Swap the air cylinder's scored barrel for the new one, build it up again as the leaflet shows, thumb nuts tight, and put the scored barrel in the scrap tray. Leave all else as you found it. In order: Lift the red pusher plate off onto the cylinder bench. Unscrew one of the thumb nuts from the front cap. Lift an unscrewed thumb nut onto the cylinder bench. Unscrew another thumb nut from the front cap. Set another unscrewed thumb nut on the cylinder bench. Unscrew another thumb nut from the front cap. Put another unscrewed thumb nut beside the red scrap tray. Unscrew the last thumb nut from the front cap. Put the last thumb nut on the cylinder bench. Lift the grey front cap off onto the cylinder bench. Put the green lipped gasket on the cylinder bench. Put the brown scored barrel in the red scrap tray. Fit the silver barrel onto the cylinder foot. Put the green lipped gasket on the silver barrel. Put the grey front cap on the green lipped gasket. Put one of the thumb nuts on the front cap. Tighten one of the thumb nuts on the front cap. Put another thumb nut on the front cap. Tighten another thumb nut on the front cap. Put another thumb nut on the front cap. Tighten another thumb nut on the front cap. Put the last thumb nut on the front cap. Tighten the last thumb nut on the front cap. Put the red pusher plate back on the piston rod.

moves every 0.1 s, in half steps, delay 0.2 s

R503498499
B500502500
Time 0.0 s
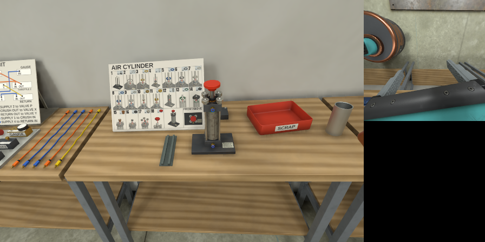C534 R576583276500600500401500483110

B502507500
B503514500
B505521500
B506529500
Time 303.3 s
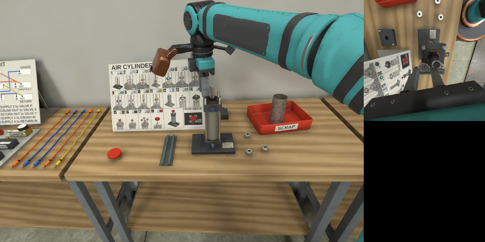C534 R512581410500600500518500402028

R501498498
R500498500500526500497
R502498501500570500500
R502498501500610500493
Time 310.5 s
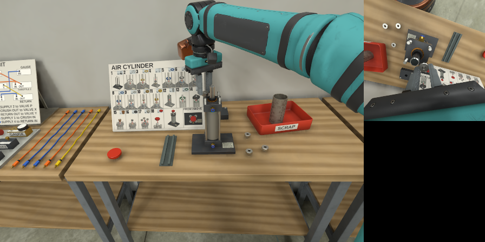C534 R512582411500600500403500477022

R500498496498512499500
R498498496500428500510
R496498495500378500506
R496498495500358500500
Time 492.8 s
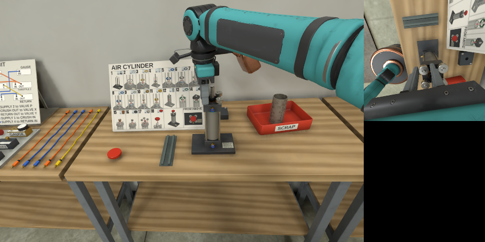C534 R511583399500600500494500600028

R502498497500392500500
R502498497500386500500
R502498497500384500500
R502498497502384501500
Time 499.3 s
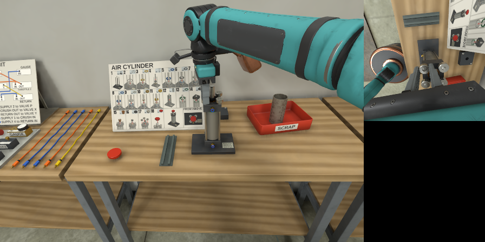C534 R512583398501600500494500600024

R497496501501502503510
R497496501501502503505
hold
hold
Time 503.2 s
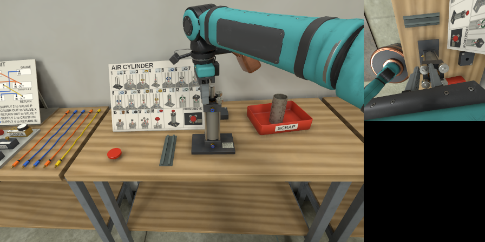C534 R511583398500600500493501600023

hold
hold
R501496498500480500500
R501496498500446500500
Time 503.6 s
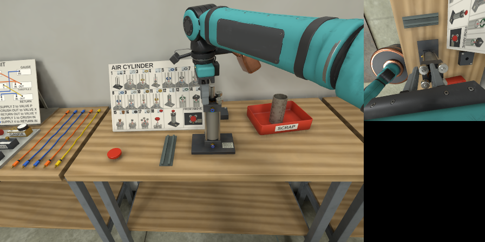C534 R511583399500600500495500600028

R501498498500412500500
R502498497500394500500
R502498497500386500500
R502498497502384501500
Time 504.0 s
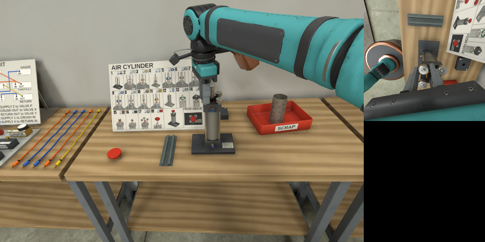C534 R511583399500600500465500594028

R502498497502384501500
R502498497502384501500
R502498497500402500500
R502498497500438500500
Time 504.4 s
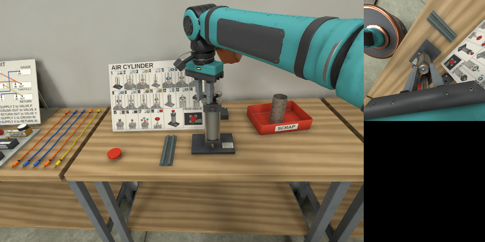C534 R511583398500600500416500554028

hold
hold
R501496498502498501472
hold
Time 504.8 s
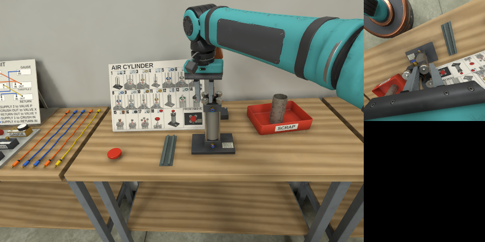C534 R512583398500600500402500521028

hold
hold
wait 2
R500498500500536500500
R500498500500572500500
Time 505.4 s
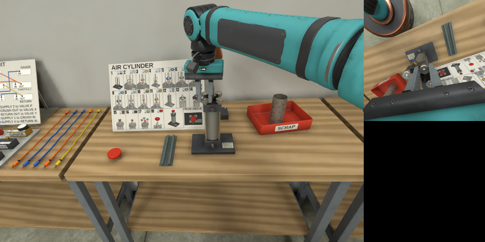C534 R512583398500600500402500521024

R500498500500602500500
R499498497500614500500
R498498499500618500500
R498498499500622500500
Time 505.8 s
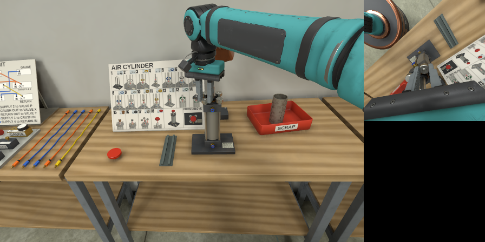C534 R512583398500600500420500560023

R497498501500622500500
R497498501500614500500
R499498502500582500500
R499498502500548500500
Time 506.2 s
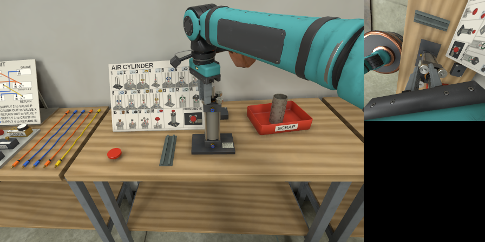C534 R512583398501600500474500597023

hold
hold
hold
hold
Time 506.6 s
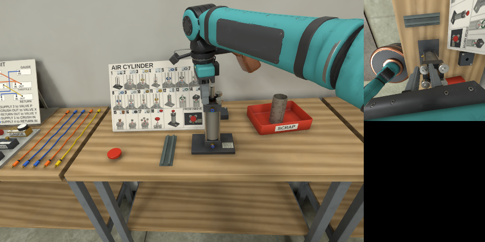C534 R511583398501600499493501600023

R502498501502504501510
R502498501502504501507
hold
hold
hold
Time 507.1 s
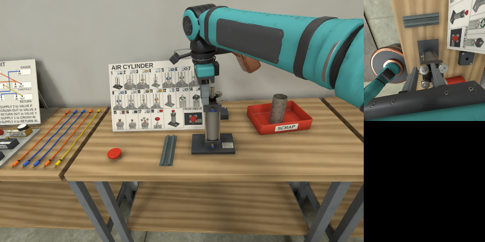C534 R511583399501600500495500600030

hold
R501472498
R501448498
R499434497
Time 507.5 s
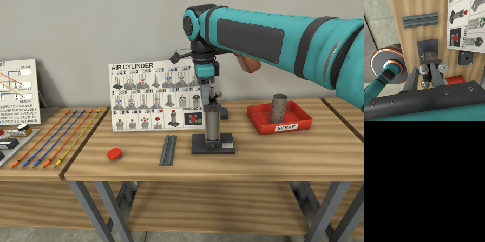C534 R511583399500600500495500600030

R497438498500498500540
R481462496500490500500
R463486496500482500500
R435514496500470500500
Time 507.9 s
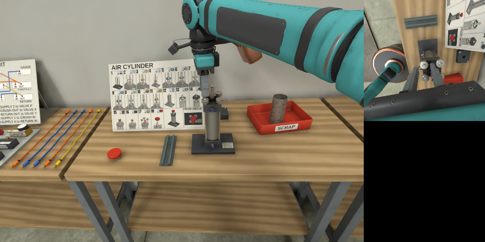C534 R511573399500600500495500600050

R414534496499460502500
R398546495499454502500
R392552494499450502500
R389554495502448501500
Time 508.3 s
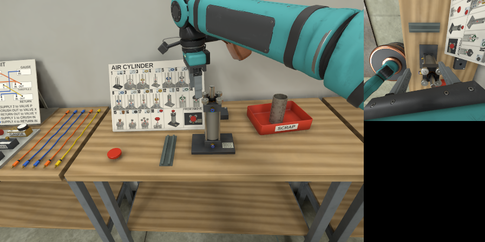C534 R501576398501600500478500598070

R389556495502448501500
R389556495502448501500
R390556493499448502500
R392556494499448502500
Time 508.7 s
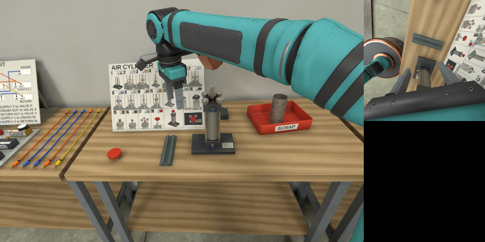C534 R483585398501600500451500587070

R392558494499448502500
R392558494501448503500
R391558496501448503500
R392558494501448503500
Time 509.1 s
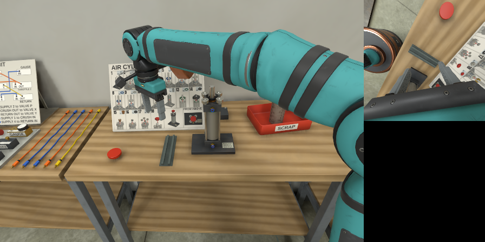C534 R465594397501600500428501569070

R393558497501450503500
R392558494500450500500
R392556494500448500500
R394556495500450500500
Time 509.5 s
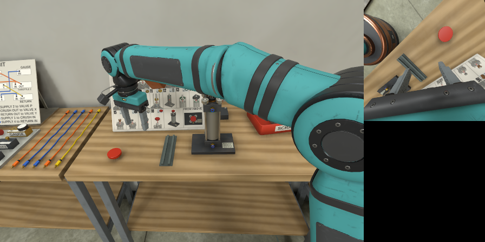C534 R447604397500600500411500546070

R398554495501452503500
R416546497501460503500
R435534496501468503500
R462518498501480503500
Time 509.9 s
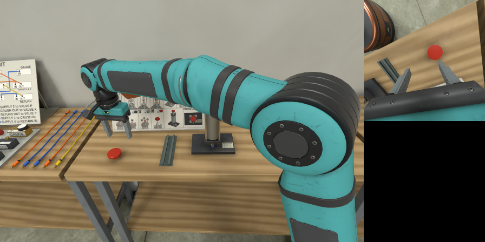C534 R430614397501600500402501519070

R482508499
hold
hold
hold
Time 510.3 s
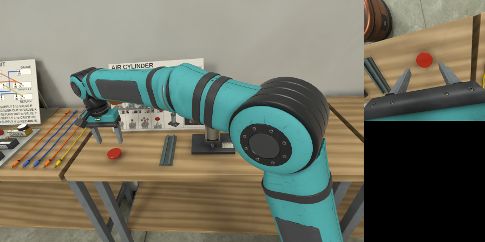C534 R423617397500600500400500508070

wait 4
R504496498
hold
hold
R503516499
R503538499
R503560499
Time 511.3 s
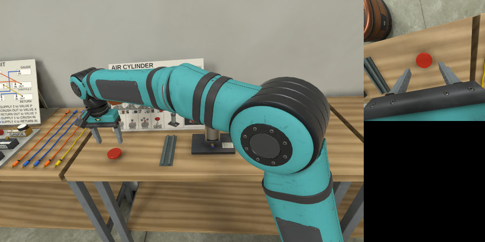C534 R423617396500600500400500508070

R503570499
R504564498
R504552498500500500500
R504532498
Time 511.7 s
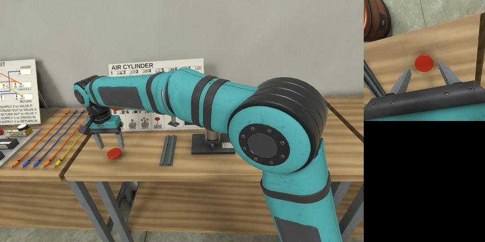C534 R423627396500600500400500508070

hold
hold
R501498498500500500460
R501498498500500500460
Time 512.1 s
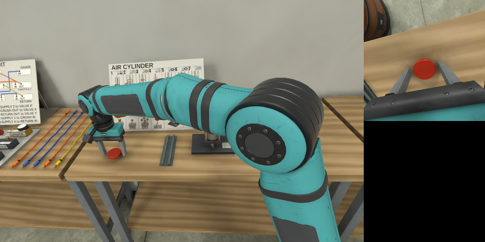C534 R423633396500600500400500508070

R501498498500500500460
R503498499500500500490
R503498499500500500490
R503498499500500500490
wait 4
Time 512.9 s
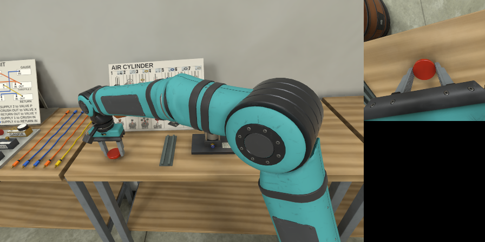C534 R423633396500600500400500508053

R501474498
R503448499
R507414500
R514388499
R531372500
R547366503
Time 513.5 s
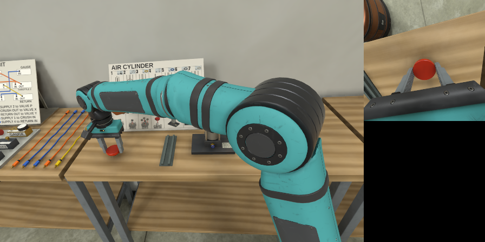C534 R424625397500600500400500508053

R568368503
R583376505
R599386505
R608396506
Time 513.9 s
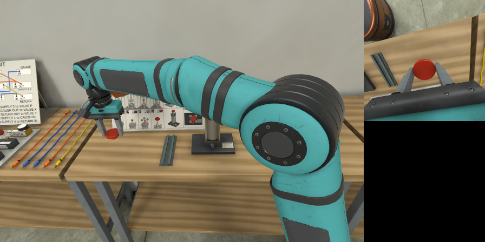C534 R431604397500600500400500508053

R618406509
R625414509
R631424510
R635430508
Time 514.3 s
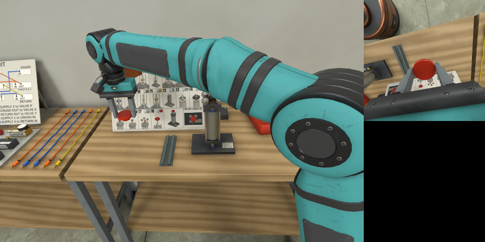C534 R448588398500600500400500508053

R637438509
R639444508
R643448510
R644454511
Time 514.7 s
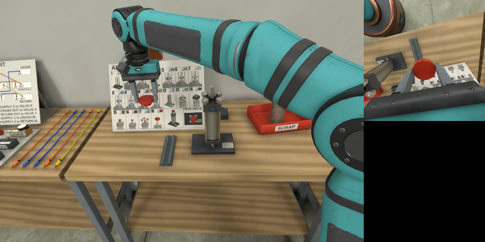C534 R469577400500600500400500508053

R645458510
R645462510
R645468510
R638472510
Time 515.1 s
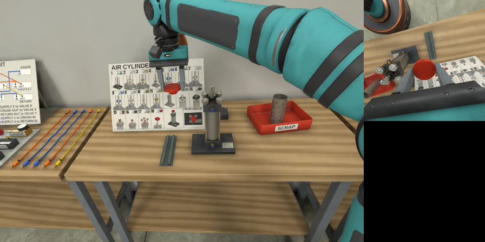C534 R492570402499600500400500508053

R618478509
R591484507
R556490503
hold
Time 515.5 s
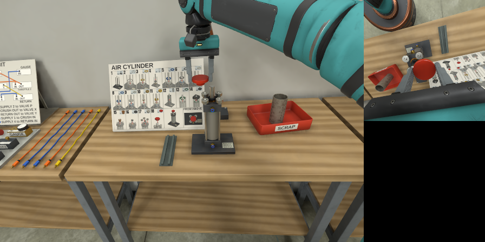C534 R513566403499600500400499508053

hold
hold
hold
hold
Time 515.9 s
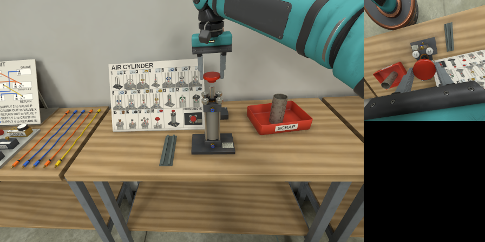C534 R518566404500600500400500508053

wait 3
R501498498
hold
hold
R501512498
R502526497
R502532497
R502530497
R501526498
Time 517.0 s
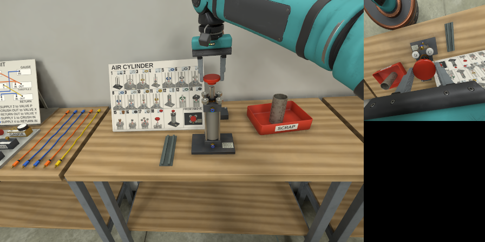C534 R518569404500600500400500508053

R501524498
R501524498
R501522498
hold
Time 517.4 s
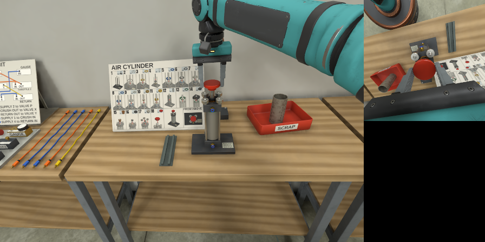C534 R518572404500600500400500508053

R500522500
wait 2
R500512500
R500502500
R500494500
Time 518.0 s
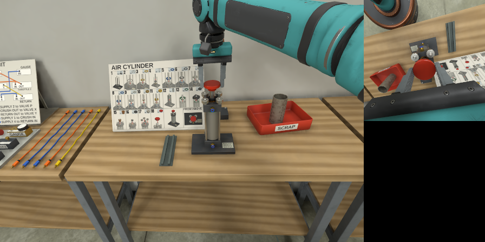C534 R518573404500600500400500508053

R501486498
hold
hold
hold
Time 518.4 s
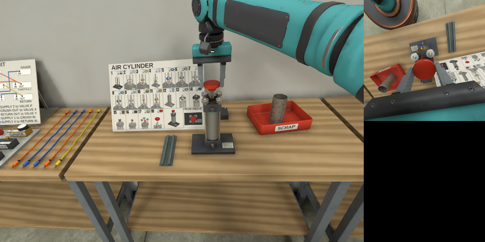C534 R518572404500600499400500508053

R501490498
hold
hold
hold
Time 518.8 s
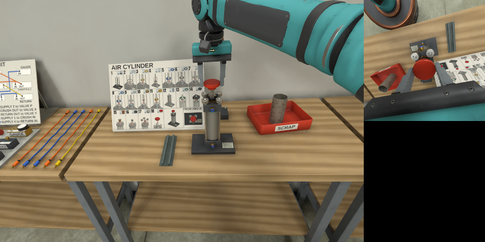C534 R518572404500600500400500508053

R501500498
R501508498502500501519
hold
hold
hold
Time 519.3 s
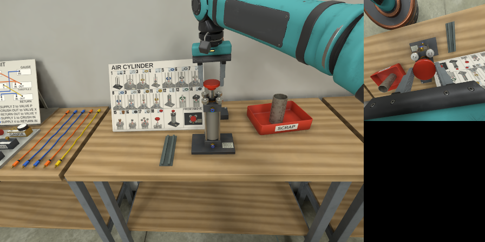C534 R518572404500600500400500508071

R501496498
R502480497
R501458494
R500438477
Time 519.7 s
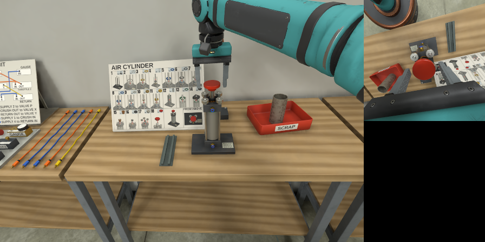C534 R518573404500600500400500508072

R499426455
R496426428
R495436414
R495450418
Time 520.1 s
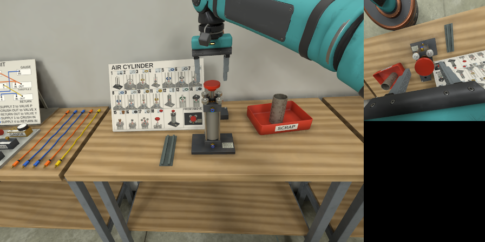C534 R518564400500600500400500508072

R498464433
R498478460
hold
R501496491
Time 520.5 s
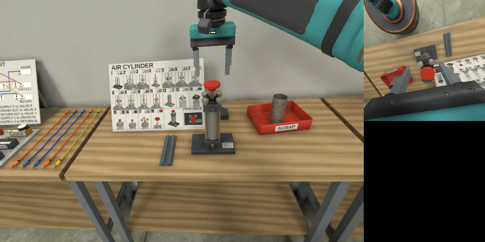C534 R517556388500600501400500508072

hold
hold
hold
hold
